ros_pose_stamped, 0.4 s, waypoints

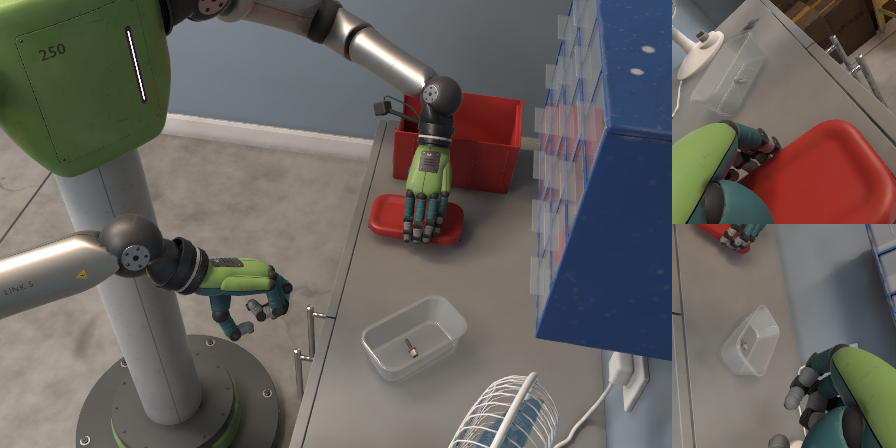R 519 -19 1009, 43 3 -90, 15 98 10, 12, tips 17 28 107, 18 66 108, 6 44 74, -10 40 66, -21 39 59. L 408 402 850, 4 -5 -100, -58 81 -6, 94, tips 15 8 124, 21 -102 125, 4 -101 125, -12 -101 122, -28 -95 107. Camera 998 -317 1781, -52 46 -72, 67 75 0
right_pose: {position: {x: 0.5187, y: -0.0192, z: 1.0086}, orientation: {x: 0.085, y: 0.972, z: 0.032, w: 0.218}}
right_gripper: {position: 0.0118}
right_thumb: {thumb_x: 0.0173, thumb_y: 0.0280, thumb_z: 0.1068}
right_index: {index_x: 0.0177, index_y: 0.0660, index_z: 0.1076}
right_middle: {middle_x: 0.0063, middle_y: 0.0436, middle_z: 0.0739}
right_ring: {ring_x: -0.0102, ring_y: 0.0401, ring_z: 0.0661}
right_little: {little_x: -0.0211, little_y: 0.0390, little_z: 0.0594}
left_pose: {position: {x: 0.4078, y: 0.4020, z: 0.8505}, orientation: {x: -0.307, y: 0.951, z: -0.031, w: 0.010}}
left_gripper: {position: 0.0943}
left_thumb: {thumb_x: 0.0153, thumb_y: 0.0080, thumb_z: 0.1242}
left_index: {index_x: 0.0210, index_y: -0.1017, index_z: 0.1250}
left_middle: {middle_x: 0.0038, middle_y: -0.1009, middle_z: 0.1252}
left_ring: {ring_x: -0.0125, ring_y: -0.1012, ring_z: 0.1216}
left_little: {little_x: -0.0276, little_y: -0.0955, little_z: 0.1068}

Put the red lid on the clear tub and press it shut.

right_gripper: {position: 0.0120}
right_thumb: {thumb_x: 0.0173, thumb_y: 0.0281, thumb_z: 0.1067}
right_index: {index_x: 0.0177, index_y: 0.0659, index_z: 0.1075}
right_middle: {middle_x: 0.0063, middle_y: 0.0437, middle_z: 0.0740}
right_ring: {ring_x: -0.0103, ring_y: 0.0400, ring_z: 0.0661}
right_little: {little_x: -0.0213, little_y: 0.0398, little_z: 0.0585}
left_pose: {position: {x: 0.4077, y: 0.4021, z: 0.8650}, orientation: {x: -0.306, y: 0.951, z: -0.031, w: 0.010}}
left_gripper: {position: 0.0781}
left_thumb: {thumb_x: 0.0154, thumb_y: -0.0216, thumb_z: 0.1274}
left_index: {index_x: 0.0206, index_y: -0.0826, index_z: 0.1279}
left_middle: {middle_x: 0.0040, middle_y: -0.0908, middle_z: 0.1251}
left_ring: {ring_x: -0.0119, ring_y: -0.0959, ring_z: 0.1225}
left_little: {little_x: -0.0276, little_y: -0.0954, little_z: 0.1069}
